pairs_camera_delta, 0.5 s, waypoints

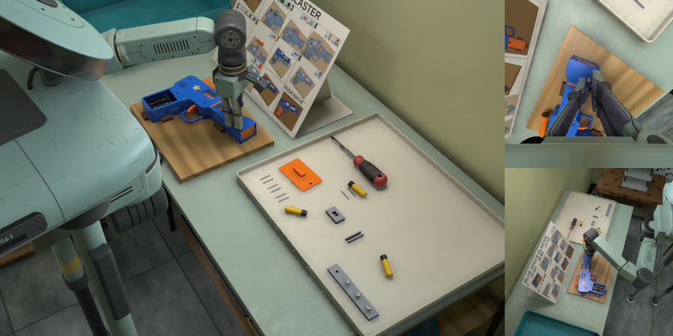R -40 -119 1430, 3 71 71, -47 63 -61, 8. Base. Camera 1004, -3 -71 -71

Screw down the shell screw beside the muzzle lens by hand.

position x=+6 y=-3 z=+3 rotation rx=+1.9 ry=+47.1 rz=+47.3 grip=-8 | base forward=+0 left=+0 turn_left=+0.0
